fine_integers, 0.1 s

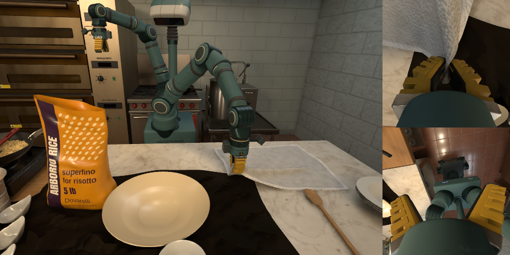R 390 48 448, 0 0 -100, 0 -100 0, 87. L -219 649 75, 0 1 -100, -1 100 1, 2. Camera 5 1302 490, -8 -93 -36, -100 8 2
39029,4818,44830,31410,-4,-1,8701,-21941,64937,7474,92,-31394,-100,246

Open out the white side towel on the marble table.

39026,4809,44827,31417,-1,-2,8699,-22101,61241,9974,84,-31423,-57,281
